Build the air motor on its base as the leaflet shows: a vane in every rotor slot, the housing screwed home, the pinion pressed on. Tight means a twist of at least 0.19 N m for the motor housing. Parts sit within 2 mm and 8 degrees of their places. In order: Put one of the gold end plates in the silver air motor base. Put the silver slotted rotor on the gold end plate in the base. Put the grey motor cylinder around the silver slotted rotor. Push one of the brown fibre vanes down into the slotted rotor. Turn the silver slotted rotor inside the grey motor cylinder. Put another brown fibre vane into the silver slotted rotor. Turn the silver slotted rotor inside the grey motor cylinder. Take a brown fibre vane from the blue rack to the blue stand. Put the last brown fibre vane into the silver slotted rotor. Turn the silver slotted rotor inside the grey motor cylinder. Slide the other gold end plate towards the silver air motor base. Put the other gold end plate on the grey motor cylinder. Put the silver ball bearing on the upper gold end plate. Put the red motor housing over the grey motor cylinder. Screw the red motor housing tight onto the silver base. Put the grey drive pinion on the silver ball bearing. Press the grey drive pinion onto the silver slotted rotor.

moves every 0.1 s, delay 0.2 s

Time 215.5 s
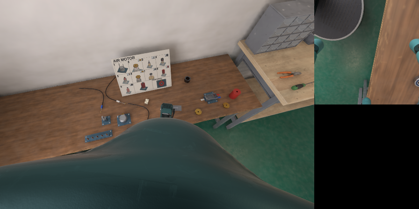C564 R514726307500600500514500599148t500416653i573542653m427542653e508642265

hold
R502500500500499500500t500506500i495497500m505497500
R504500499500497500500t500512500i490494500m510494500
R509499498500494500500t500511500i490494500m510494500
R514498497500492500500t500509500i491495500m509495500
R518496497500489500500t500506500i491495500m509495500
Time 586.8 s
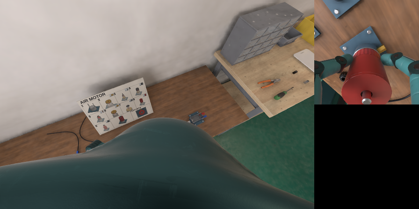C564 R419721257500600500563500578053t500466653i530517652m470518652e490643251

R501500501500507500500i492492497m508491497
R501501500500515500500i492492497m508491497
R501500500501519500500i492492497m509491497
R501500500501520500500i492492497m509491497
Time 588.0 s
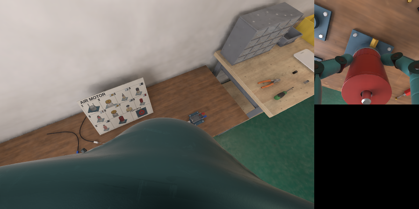C564 R419721256500600499596500527053t500466653i530517652m470517652e498644247

R502500500500510500500i492492497m508491497
R502500500500506499500i492492497m508491497
Ri492492497m508491497
Ri492492497m508491497
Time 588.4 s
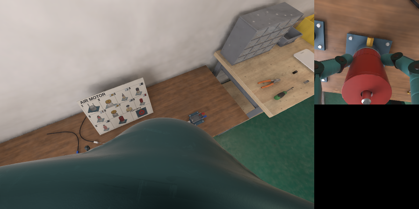C564 R419721257500600499600500507053t500466653i530517652m470518652e499644247

Ri492492497m508491497
Ri492492497m508491497
Rt500507498i494494498m506493498
Rt500503499i498498499m502498499
Rt500499500i501500500m499500500
Rt500499500i501501500m499501500
Rt500498500i502501500m498501500
Rt500498500i502501500m498501500
Rt500494500i505503500m495503500
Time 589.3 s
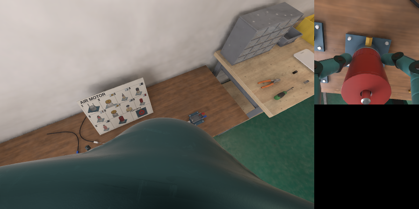C564 R419721257500600500600500505057t500463653i532518652m468518652e499644247

Rt500492499i506503500m494503500
Rt500494499
Rt500498499
hold
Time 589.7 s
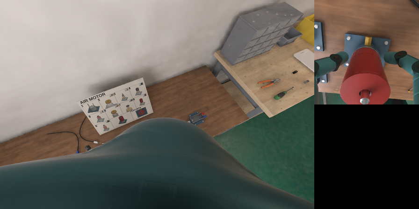C564 R420721256501600500600499505069t500456653i537521652m463521652e499644247

R499500500500497501500t500501500
R499500500500494501500
R500500500500489500500
R500500500500484499500
R500500501501478500500
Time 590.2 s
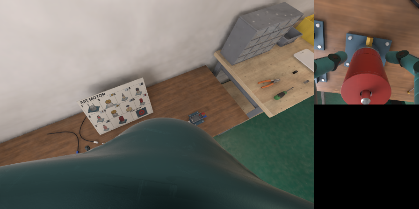C564 R419721256500600500600500509072t500456652i538522652m462522652e499644247

R500500500500473500500
R499500500500468500500
R499499500500464500500
R499500500500462500500
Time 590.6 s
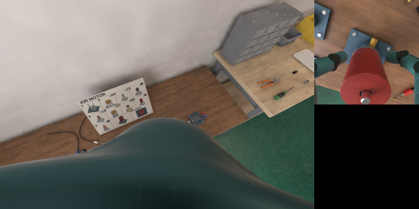C564 R420721256501600500593499537072t500456652i538522652m462522652e497644248

R500500500499462500500
R499500500499462500500
R500500501500462500500
R500500501500462500500
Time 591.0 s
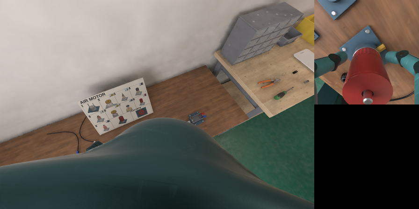C564 R419721256500600500562499579072t500456652i538522652m462522652e490643250

R500500500500461500500
R500500500500461499500
R500500500500462499500
R499499501500462499500
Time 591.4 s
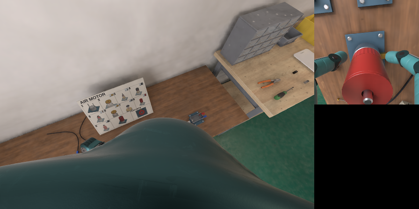C564 R419721256499600500512500599072t500456652i538522652m462522652e480640254

R499500500500462500500
R499500500500462500500
R500500500500462500500
R500499500500462500500
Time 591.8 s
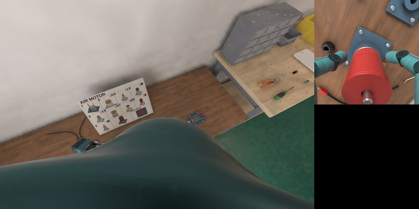C564 R419721257500600500458499591072t500456652i538522652m462522652e470636256

R500499499500462499500
R500499499500462499500
R500500499501462500500
R501500500501462500500
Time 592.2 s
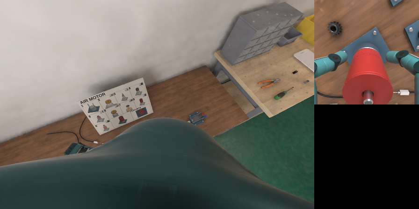C564 R419721257500600500417500556072t500456652i538522652m462522652e462632255

R500500500500462500500
R500500500500462500500
R500500500500462500500
R500500499500462500500
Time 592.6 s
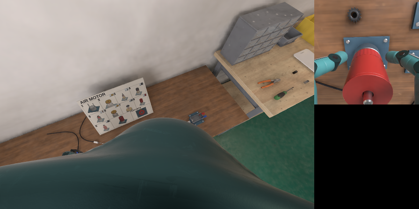C564 R419721257499600500400499505072t500456652i538522652m462522652e459630251

R499500499500462500500
R500500499501462500500
R500500500501462500500
R501500500500462500500
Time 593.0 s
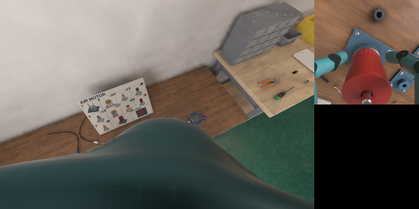C564 R419721257500600499412499452072t500456652i538522652m462522652e462633247

R501500500500462500500
R501500500500462501500
R500500500500462501500
R500500500500462500500
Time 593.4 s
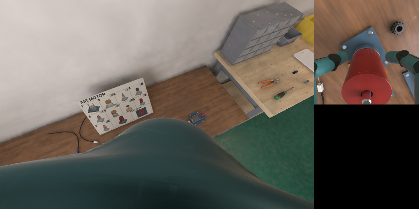C564 R419721257500600499449500414072t500456652i538522652m462522652e471637244

R500500500500462500500
R501500500500462501500
R501500500500462501500
R501500501500462501500
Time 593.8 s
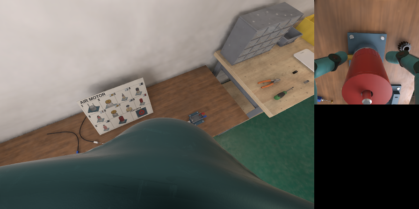C564 R419721257501600499501499400072t500456652i538522652m462522652e481641244

R500500500500462500500
R500500500500462500500
R500500500500463501500
R501501500500465501500
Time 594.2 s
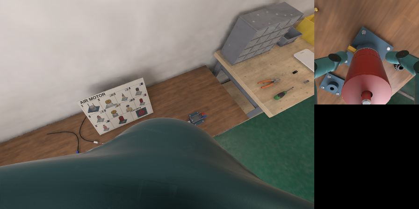C564 R419721257501600499553499415072t500456652i538522652m462522652e491643245

R501500500500469500500
R501500501500475500500
R501500500500481501500
R501500500500486501500
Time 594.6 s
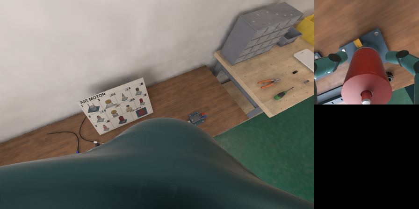C564 R419721256501600500587499451072t500456652i538522652m462522652e497644246

R500500500500491500500
R500500500500496500500
hold
R501500500
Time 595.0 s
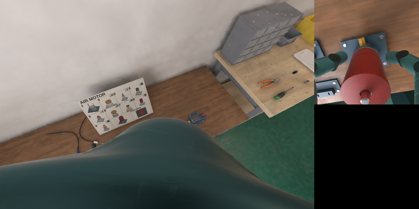C564 R419721256500600500596500471072t500456652i538522652m462522652e499644246

hold
Rt500502500i498499500m502499500
Rt500504500i496498500m504498500
Rt500504500
Rt500504500i496498500m504498500
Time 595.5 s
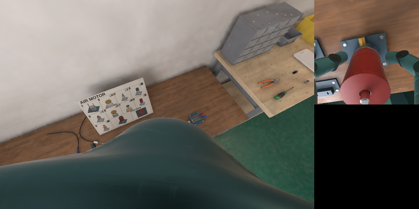C564 R419721256500600500596500472070t500457652i537522652m463522652e499644246

Rt500504500i496498500m504498500
Rt500504500i496498500m504498500
Rt500504500i496498500m504498500
Rt500499500i496498500m504498500
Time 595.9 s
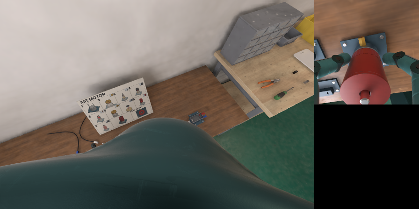C564 R419721256500600500596500471060t500462652i533519652m467519652e499644246

Ri496498500m504498500
Rt500503499i498499499m502499499
Rt500507499i494496498m507496498
Rt500510498i489494496m511494496
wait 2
R500500500500502500500
R500500500500505500500
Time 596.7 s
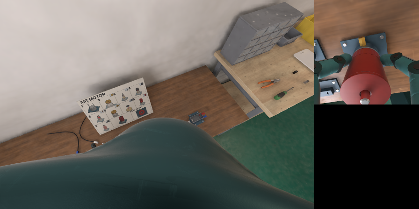C564 R419721256500600500596500472053t500464652i529517652m470517652e499644246

R500500500500509500500
R500500499500513500500
R500500499500517499500
R500500500500519499500
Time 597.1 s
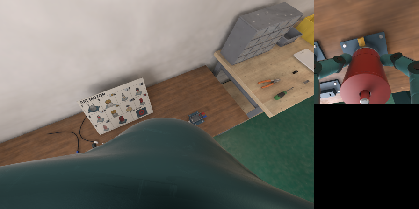C564 R419721256500600500594500465053t500464652i529517652m470517652e499644246

R500500500500520500500
R500500500500520500500
R500500500500520500500
R500500500500521500500
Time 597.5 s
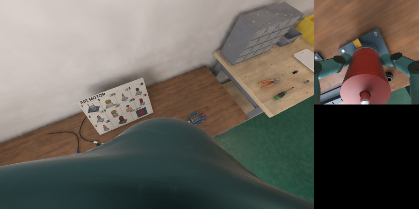C564 R419721256500600500582500443053t500464652i529517652m470517652e497644246

R500500500500521500500
R500500500500521499500
R500500500500520499500
R500500500500520500500
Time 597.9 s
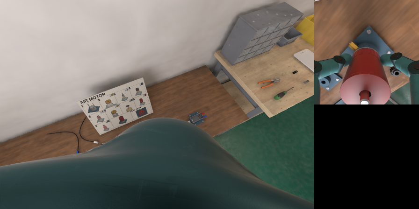C564 R419721256500600500562500421053t500464652i529517652m470517652e493643245

R500500500500520500500t500509498i489495497m511495497
R500500500500521500500i489495497m511495497
R500500500500521499500i489495497m511495497
R500500500500520499500i489495497m511495497
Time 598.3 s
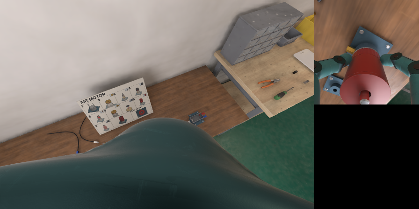C564 R419721256500600500537500407053t500464652i529517652m470517652e488642244

R500501500499520500500i489495497m511495497
R500501500499520500500i489496497m511495497
R500500500500520500500i489496497m511496497
R500500500500520499500i489496497m511496497
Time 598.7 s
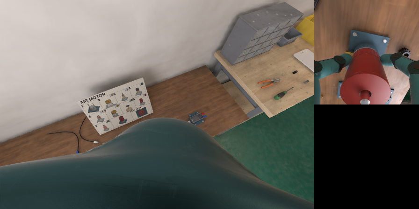C564 R419721256500600500508500400053t500464652i529517652m470517652e483641244

R500500500500520500500i489496497m512496497
R500500500500521500500i489496497m512496497
R500500500500521500500i489496497m512496497
R500500500499520499500i489496497m512496497
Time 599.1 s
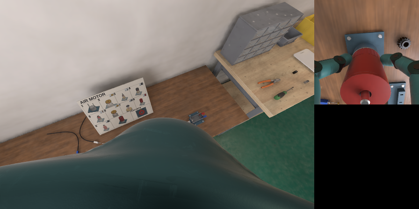C564 R419721256500600500480500402053t500464652i529517652m470517652e477639243

R500500500499520500500i489496497m512496497
R500500500500520500500i489496497m512496497
R500500500500521500500i489496497m512496497
R501500501500521499500i489496497m512496497
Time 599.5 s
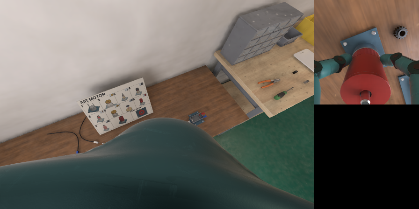C564 R419721256499600500452499412053t500464652i529517652m470517652e471637244

R501500501500520500500i489497497m512496497
R501500500500520500500i488497497m512496497
R501500500499520500500i488497497m512496497
R501500500499520500500i488497497m512496497
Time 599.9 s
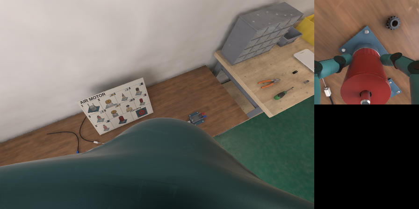C564 R419721256499600500429500430053t500464652i530517652m470517652e466635245

R500500500500521500500i488497497m512496496
R500500500500521499500i488497497m513496496
R501500500499520499500i488497497m513496496
R501500500499520500500i488497497m512496497
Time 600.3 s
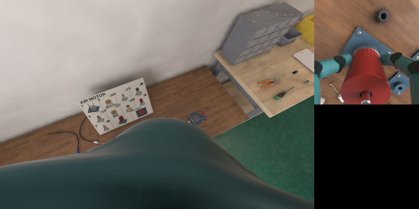C564 R419721256499600500412499453053t500464652i529517652m470517652e462633246

R501500500500520500500i488497497m512497497
R501500500500520500500i488497497m512497497
R501500500500521500500t500508498i488497497m513496497
R501500500500521500500i488497497m513496497
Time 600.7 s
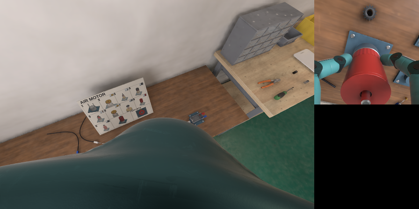C564 R419721256500600500402500480053t500464652i529517652m470517652e459631249

R501500500500520500500i488497497m513496496
R501500500499520500500i488497497m513496496
R501500500499520500500i487497497m513496496
R501500500500520500500i487497497m512497497
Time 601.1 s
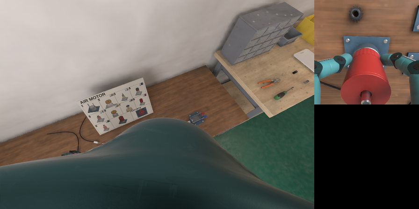C564 R419721257500600501400500509053t500464652i530517652m470517652e458630251

R501500500500520500500i487497497m513497497
R502501500500521500500i487497496m513497496
R502501500500521500500i487497497m513497496
R501501500500520500500t500507498i487497497m513497496
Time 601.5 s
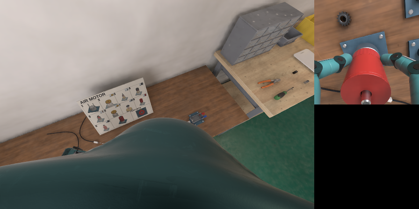C564 R419721257500600500407500537053t500464652i530517652m470517652e459630253

R501500500500520501500i488498497m513497496
R502500500500520501500i488498497m513497497
R502500500500520500500i487497496m513497496
R501500500500521500500i487497496m513497496
